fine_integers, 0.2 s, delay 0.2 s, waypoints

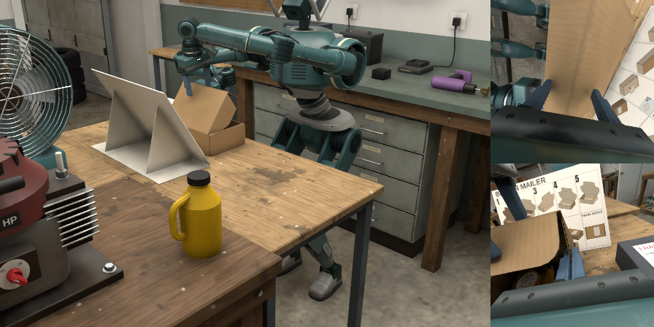R 479 -162 123, 97 1 -22, 1 -100 0, 2. L 488 -82 183, -14 0 -99, 99 0 -14, 75. Base. Camera 1565 1236 637, -64 -65 -40, -71 70 -1
47884,-16209,12347,-24508,-148,-19530,222,48820,-8216,18317,-21502,-21519,1503,7497,0,0,0

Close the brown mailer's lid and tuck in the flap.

48003,-16259,12594,-24541,-103,-19595,20,48870,-8168,17860,-21517,-21554,1465,7483,-7,9,-1
